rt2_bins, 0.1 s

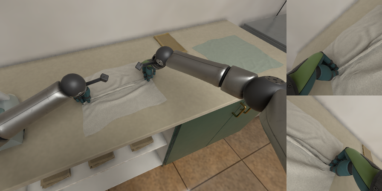R 688 -18 16, 0 0 -100, 89 46 0, 0, tips 15 38 126, 23 50 125, 4 48 125, -13 47 122, -27 49 109. L 547 257 15, -1 0 -100, -89 -45 0, 0, tips 15 -40 125, 22 -51 126, 3 -46 125, -12 -47 122, -27 -48 109. Camera 126 0 547, 64 0 -77, 1 -100 0

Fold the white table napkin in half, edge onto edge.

0 128 128 128 128 128 128 255 128 128 128 128 128 128 128 128 128 128 128 128 128 128 128 128 128 128 128 128 128 255 128 128 128 128 128 128 128 128 128 128 128 128 128 128 128
